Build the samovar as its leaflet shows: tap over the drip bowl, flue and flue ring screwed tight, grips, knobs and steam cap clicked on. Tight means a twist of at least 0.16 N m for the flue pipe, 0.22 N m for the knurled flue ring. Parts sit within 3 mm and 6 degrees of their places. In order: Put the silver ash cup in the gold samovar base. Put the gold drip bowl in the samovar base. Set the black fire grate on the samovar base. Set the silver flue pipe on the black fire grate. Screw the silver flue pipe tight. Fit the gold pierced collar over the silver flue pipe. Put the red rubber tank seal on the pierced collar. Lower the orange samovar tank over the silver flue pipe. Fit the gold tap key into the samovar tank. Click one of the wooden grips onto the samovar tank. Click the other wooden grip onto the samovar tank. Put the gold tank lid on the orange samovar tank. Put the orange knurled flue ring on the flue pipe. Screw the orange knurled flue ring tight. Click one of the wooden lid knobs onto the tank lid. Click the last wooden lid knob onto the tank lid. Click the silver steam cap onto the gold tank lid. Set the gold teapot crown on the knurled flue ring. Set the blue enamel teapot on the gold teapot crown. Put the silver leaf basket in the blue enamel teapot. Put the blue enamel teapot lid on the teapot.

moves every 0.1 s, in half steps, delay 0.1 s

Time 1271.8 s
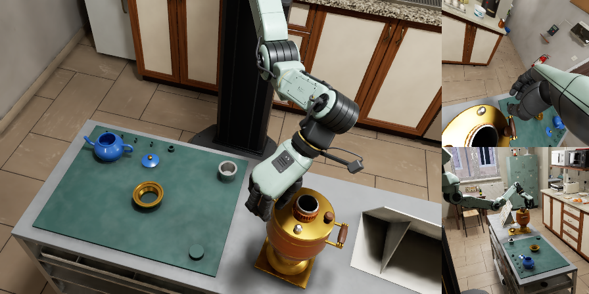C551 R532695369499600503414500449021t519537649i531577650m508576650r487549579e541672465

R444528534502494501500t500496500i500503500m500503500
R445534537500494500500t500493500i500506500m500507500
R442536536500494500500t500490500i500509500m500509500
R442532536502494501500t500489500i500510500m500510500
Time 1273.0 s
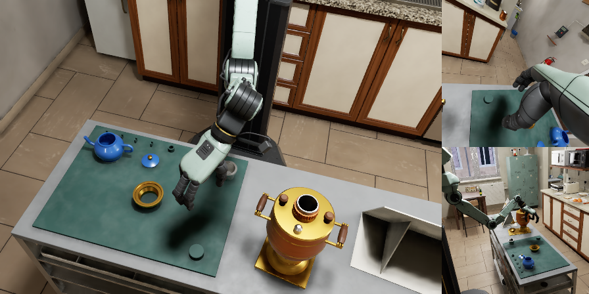C551 R495716392498600503421500438086t519504649i531609650m508609650r487549579e522701486

R437532536500496500500t500489500i499506501m500511500
R437532536i500507500
R440532535500498500500
R442532536500496500500
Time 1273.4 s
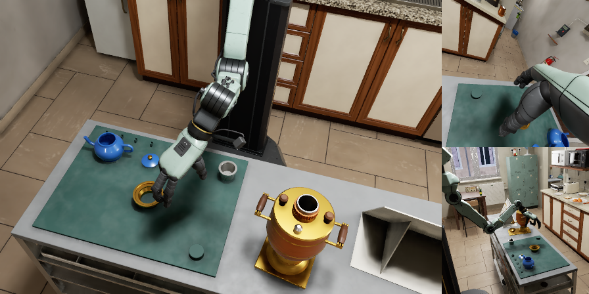C551 R480725401498600503423500436111t519491649i531621650m508621650r487549579e514708497

R443532536i500501500
R445534537500498500500
R445538539500496500500
R445538537
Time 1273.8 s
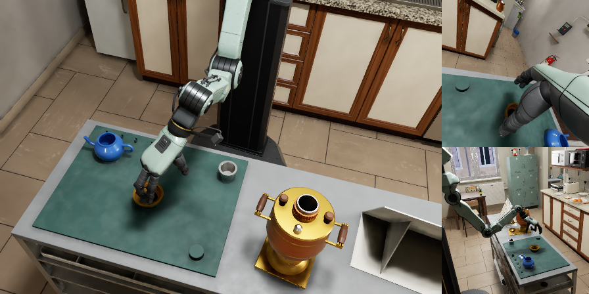C551 R469731408498600503425501434112t519491649i531622650m508621650r487549579e511712503

R449536532499498502500
R454542530
R460550526
R470552517500500500500
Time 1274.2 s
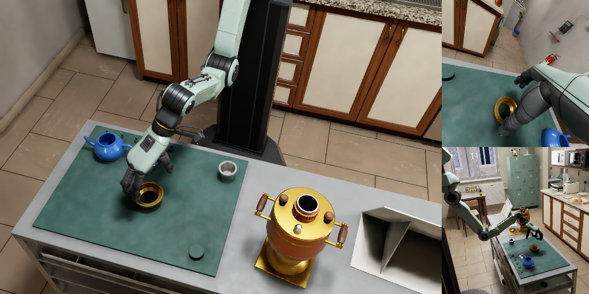C551 R458741415498600503426500433112t519491649i531622650m508621650r487549579e508715510

R481548510
R489542507
R497536503
R499526502
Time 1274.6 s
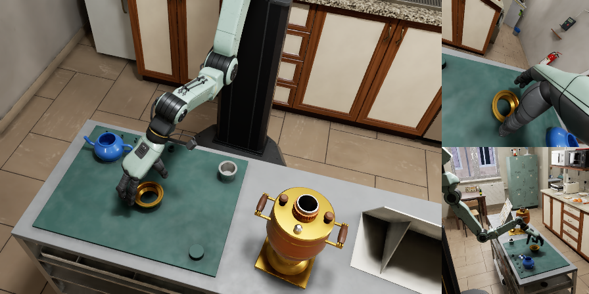C551 R454751417498600503426501433112t519491649i531622650m508621650r487549579e507717515

R501520503
R499512502
R500506500
hold
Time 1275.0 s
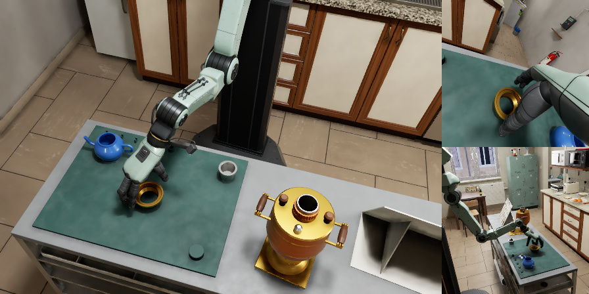C551 R454755418498600503426500433112t519491649i531622650m508621650r487549579e508718516

hold
R502502501
R502506501
R500510500
R501514498
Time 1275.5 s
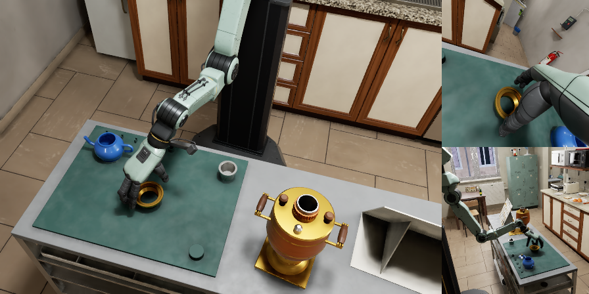C551 R454756418498600503426500433112t519491649i531622650m508621650r487549579e508718516

R500516500
R499514502
R500508500
hold
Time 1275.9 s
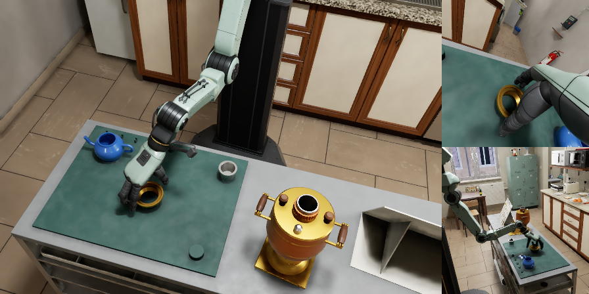C551 R454759418498600503426500433112t519491649i531622650m508621650r487549579e508718517

hold
R500502500
hold
hold
Rt500502500i500499500m500498500
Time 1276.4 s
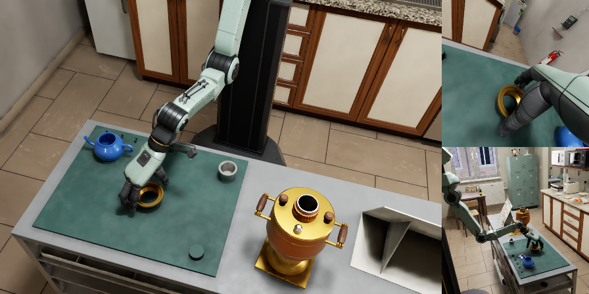C551 R454759417498600503426500433112t519491649i531622650m508621650r487549579e508718517

Rt500505500i500495500m500495500
Rm500495500
Rt500504500i500496500m500495500
Rt500504500i500496500m500495500
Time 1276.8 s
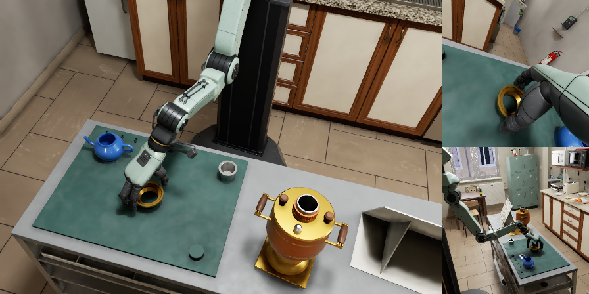C551 R454759418498600503426500433101t519496649i531616650m508616650r487549579e508718517

Rt500505500i500496500m500495500
Rt500504500i500496500m500495500
Rt500504500i500496500m500495500
Rt500504500i500496500m500495500
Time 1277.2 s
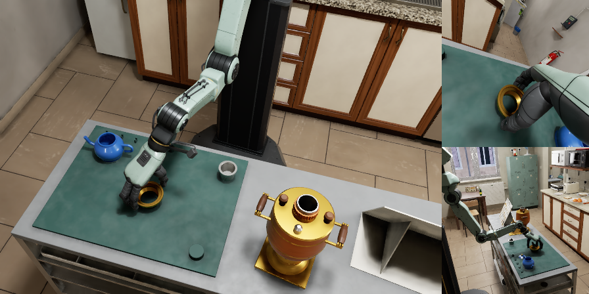C551 R454759418498600503426500433090t519502649i531611650m508610650r487549579e508718517

Rt500504500i500496500m500495500
Rt500499500i500496500m500500501
Rt500501500i500501500
Rt500505500i499500500m500498500
Rt500510500i500498500m500495499r500500497
Rt500511500i500495500m500494499r500500496
R500498500
R500494500t500511500i499494500m500493499r500500497
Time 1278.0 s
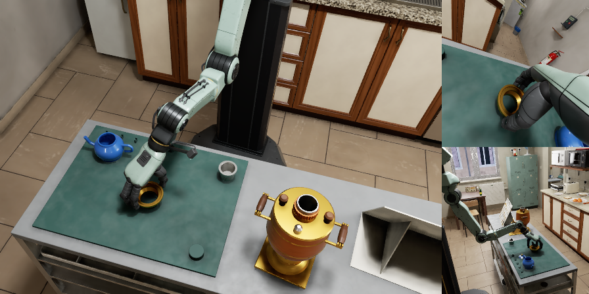C551 R454759418498600503426500433085t519504649i531608650m508608650r487549577e508718517

R500490500r500500497
R502486501r500500497
R502484501r500501497
R500482500r500501497
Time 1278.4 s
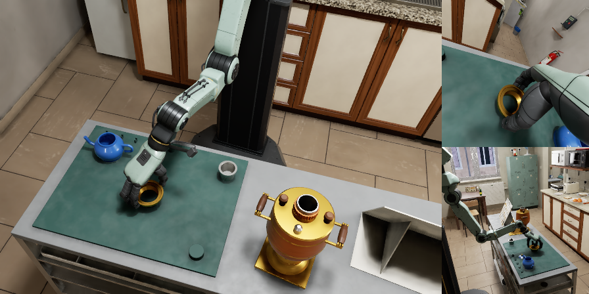C551 R454758418498600503426500433085t519504648i531607650m508607650r487549573e508718517

R498482499
R498488499m500494500r500501497
R500492500
hold
